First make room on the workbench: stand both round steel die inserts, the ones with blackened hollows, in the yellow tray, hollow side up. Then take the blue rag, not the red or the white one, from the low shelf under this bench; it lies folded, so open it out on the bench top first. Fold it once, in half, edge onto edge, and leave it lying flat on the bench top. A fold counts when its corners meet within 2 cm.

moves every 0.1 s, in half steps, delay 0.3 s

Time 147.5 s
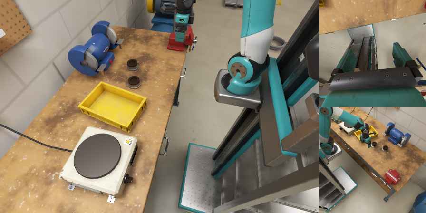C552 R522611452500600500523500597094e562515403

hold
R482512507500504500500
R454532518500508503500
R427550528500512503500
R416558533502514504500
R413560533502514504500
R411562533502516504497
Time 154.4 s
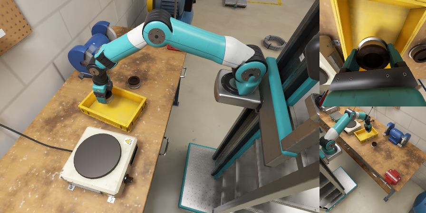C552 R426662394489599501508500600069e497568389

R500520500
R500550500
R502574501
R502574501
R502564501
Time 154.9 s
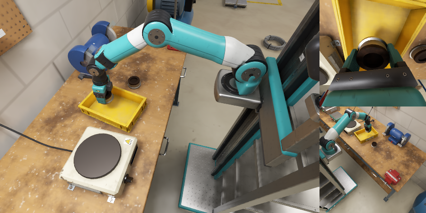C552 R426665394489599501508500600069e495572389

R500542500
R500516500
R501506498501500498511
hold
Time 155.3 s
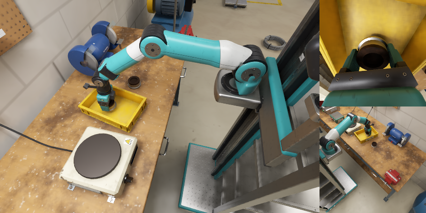C552 R426681394489599501508500600069e493583389

hold
hold
hold
R502502501
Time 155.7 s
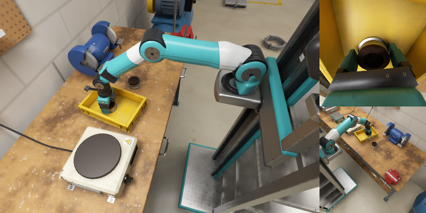C552 R426682394489599501508500600080e493584389

hold
hold
hold
R501472498
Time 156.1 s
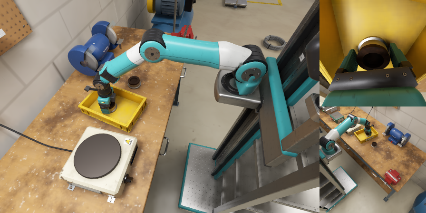C552 R426683394490599501508500600080e493584389

R500442500
R502414501
R506406509498502499500
R521418533500508497500
R536440559500514497503
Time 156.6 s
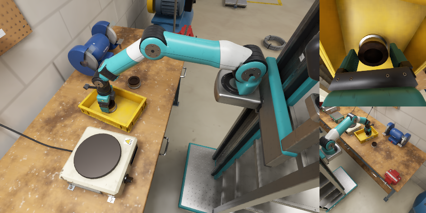C552 R427675394490599501508500600080e494576389

R549468576499518494500
R554486585498522493500
R555498588499522492500
R555498590499524492504
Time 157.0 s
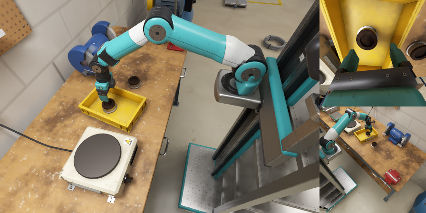C552 R432659403491600501515500599083e500563395

R555500588498522493500
R555506588499522494500
R551526582499518494500
R543548569498512496500
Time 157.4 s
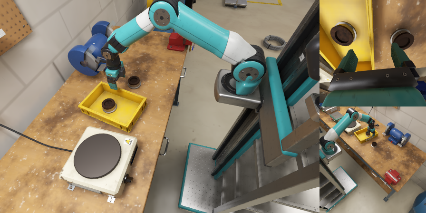C552 R443658421497600501531500595087e504559406

R532554551498506499500
R520548530
R508530513
R502510504
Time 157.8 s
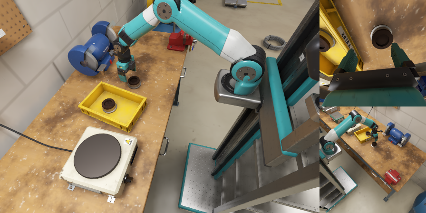C552 R453665438500600500541500591087e506563416

hold
hold
R503520500
R504540501
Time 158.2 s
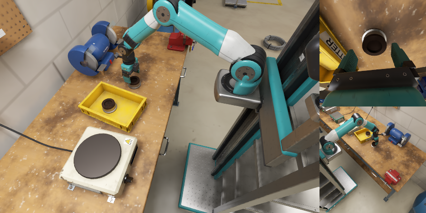C552 R455670440500600500542500591087e505565417

R504550501501500498500
R504546501
R501542498
R500532500
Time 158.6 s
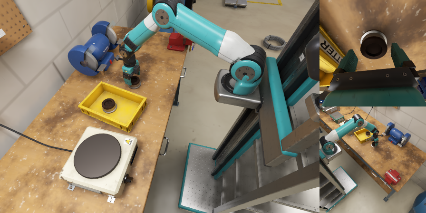C552 R456677441500600500542500591087e504570418

R500518500
hold
hold
R500498500500500500460
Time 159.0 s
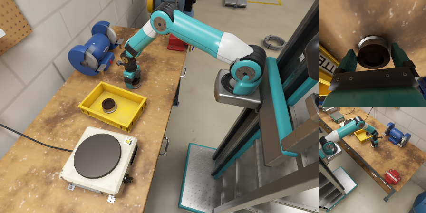C552 R456684440500600500542500591087e502575419

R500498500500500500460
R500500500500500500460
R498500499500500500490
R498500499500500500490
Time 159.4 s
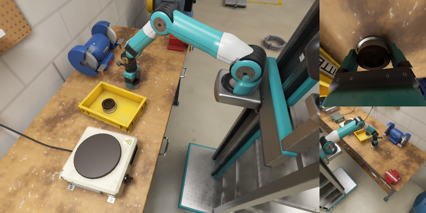C552 R456684441500600500542500591069e502575419

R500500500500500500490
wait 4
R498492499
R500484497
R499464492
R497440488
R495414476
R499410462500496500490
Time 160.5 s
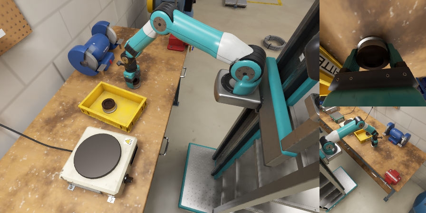C552 R456682440501600500542500591069e503573418

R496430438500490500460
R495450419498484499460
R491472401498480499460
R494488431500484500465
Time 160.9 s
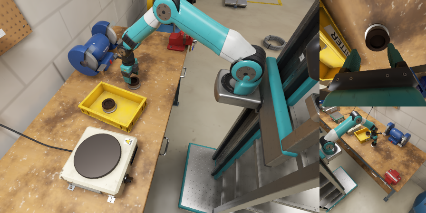C552 R455665432499600501539500592057e506559412

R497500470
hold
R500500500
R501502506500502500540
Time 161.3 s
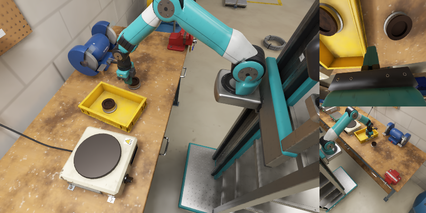C552 R454661418500600500529500596000e506554403

R503512527500506500540
R504524552500510500540
R505534571500512500540
R505534574500512500540
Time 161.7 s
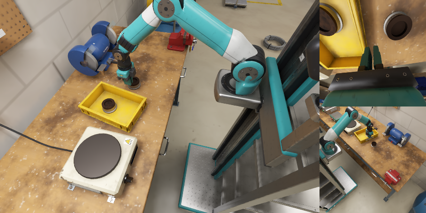C552 R454662420500600500531500595029e506555405

R506532569500512500500
R504524555500512500500
R503514530
hold
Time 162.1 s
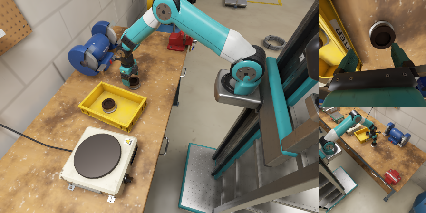C552 R455669435500600500539500592088e505562414

hold
hold
R500518500
R500538500
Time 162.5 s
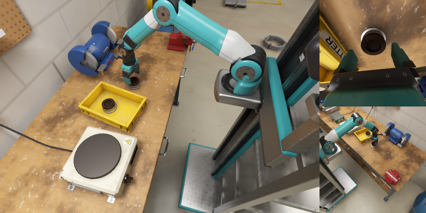C552 R456671439500600500542500591088e505565416

R500550500
R499546502
R500540500
R500530500
R500518500
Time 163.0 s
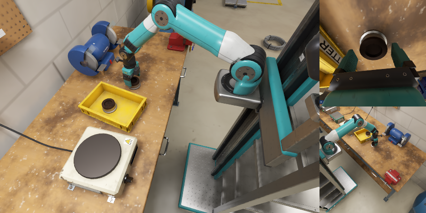C552 R456678439500600500542500591088e503571417

hold
hold
R500498500500500500460
R500500500500500500460
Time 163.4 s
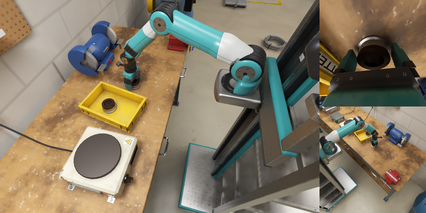C552 R456684439500600500542500591088e502575418

R500500500500500500460
R498500499500500500490
R498500499500500500490
R498500499500500500490
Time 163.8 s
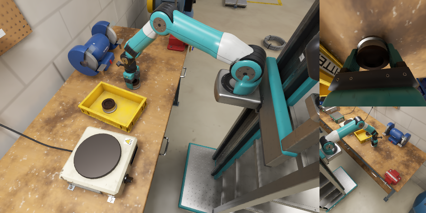C552 R456684439500600500542500591069e502575418

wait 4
R498498499
R498494499
R498488499
R498478499
R500464497
R501452496
R500434493
R497426490
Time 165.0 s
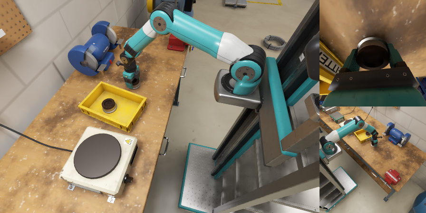C552 R455681439500600500542500591069e503572417

R498426479500498500500
R498432466500494500500
R496444442500488500500
R493462422500482500500
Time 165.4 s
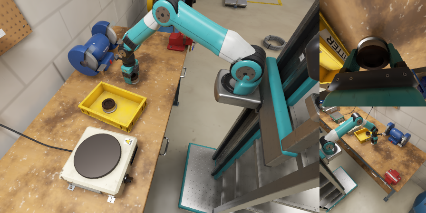C552 R455668436500600500541500591069e505562414

R493482408498478499500
R491490404500478500500
R492496402500478500500
R492498402500478500500
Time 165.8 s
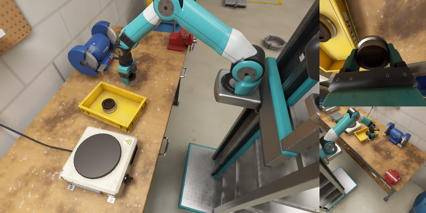C552 R454661421500600500530500595069e506555405

R493496408500478500500
R493496418500480500500
R495494429500484500500
R496496438498486499500
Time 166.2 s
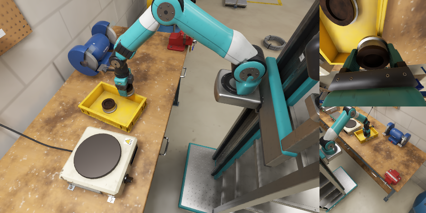C552 R452661401500600500514500599069e504553393

R497496453498488499500
R497496463500490500500
R498494479
hold
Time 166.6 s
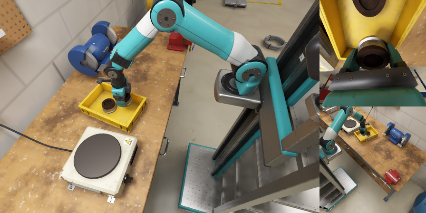C552 R452662388500600500504500600069e504554386

R500492500
hold
hold
hold
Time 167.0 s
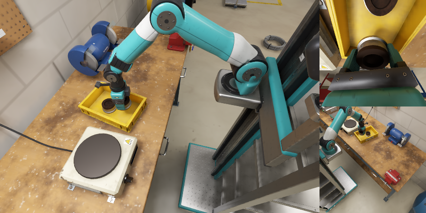C552 R451662385500600500501500600069e503554384

R500520500
R500550500
R500576500
R500576500
R500566500
R503544500
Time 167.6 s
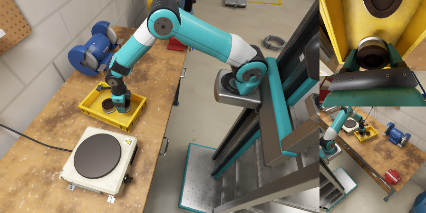C552 R451672385500600500501500600069e500561384

R501516498
R500506500500500500511
hold
hold
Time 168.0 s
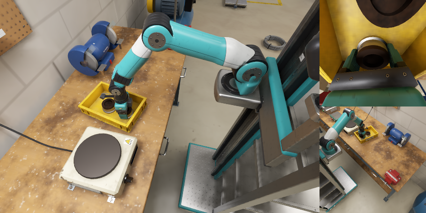C552 R451683385500600500502500600069e496569384

hold
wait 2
R503468500
R502434501
R503404502
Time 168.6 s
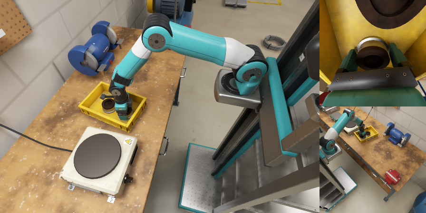C552 R451683385500600500501500600080e496569384

R507396508
R522396524500502500500
R538404543
R553420559500504500500
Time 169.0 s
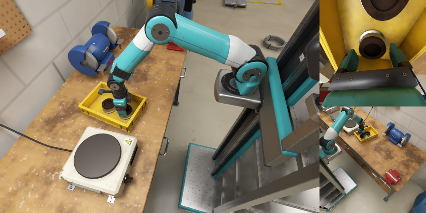C552 R452668385500600500501500600080e502556384

R562432568498506499500
R565438573500506497500
R565438573501506498500
R564440572500506500500
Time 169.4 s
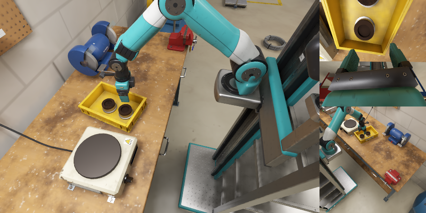C552 R460650395499600500504500600080e514540391

R565442573500506500500
R569444571501506498500
R573448569501506498497
R578452573500506500500
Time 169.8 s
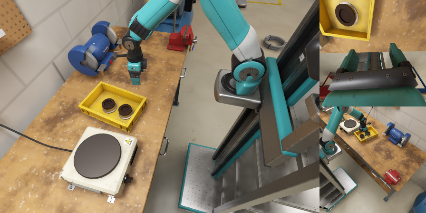C552 R474636411499600500508501600080e528528398

R578458570500506500494
R583462569501506498500
R586468566501506498496
R588474565500506500500
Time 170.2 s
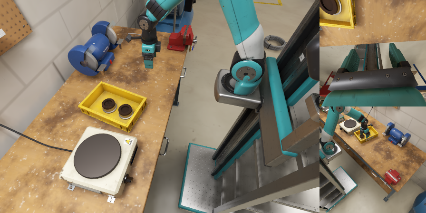C552 R490626426499600500512500599073e543521402

R591476565498506499496
R592480563500506497500
R595486560501506498494
R598490560500506500500
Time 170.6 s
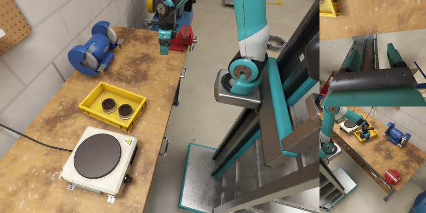C552 R508619440499600500517500599065e555516404

R599492558500506500495
R599494558501506498500
R598498555501506498494
R597500557501506498500
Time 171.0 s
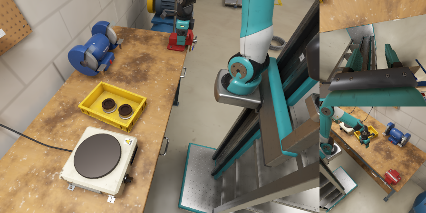C552 R529616453500600499521501598054e564515406

R600500556500506500496
R583500546500504500500
R567500537501504498500
R536500522
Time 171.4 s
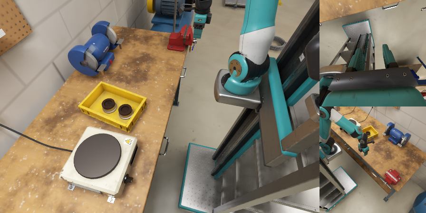C552 R550616465500600500525500597044e571515410

R512500507
hold
hold
R500502500
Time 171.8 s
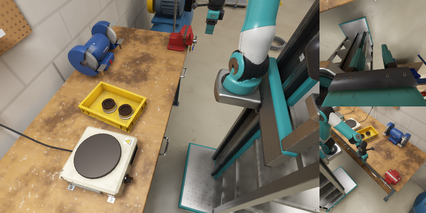C552 R561616471500600500527500596044e573516413

R500508500e499508502
R500518500e500518500
R500526500e500530500
R500534500e500538500
